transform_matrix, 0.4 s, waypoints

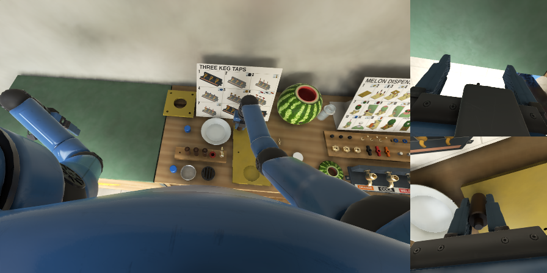R 561 -139 61, 1 0 -100, -9 -100 0, 27. L 375 637 238, 0 0 -100, 0 -100 0, 94. Base. Camera 90 6 954, 40 4 -91, 9 -100 0
right matrix: 0.996 -0.088 0.013 0.561 -0.088 -0.996 0.003 -0.139 0.013 -0.004 -1.000 0.061; gripper: 0.027
left matrix: 1.000 0.000 -0.001 0.375 0.000 -1.000 0.000 0.637 -0.001 0.000 -1.000 0.238; gripper: 0.094
base: 0.000 0.000 0.000

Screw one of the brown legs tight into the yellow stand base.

right matrix: 0.996 -0.088 0.015 0.561 -0.088 -0.996 0.004 -0.139 0.014 -0.005 -1.000 0.050; gripper: 0.022
left matrix: 1.000 0.000 0.000 0.375 0.000 -1.000 0.000 0.637 0.000 0.000 -1.000 0.238
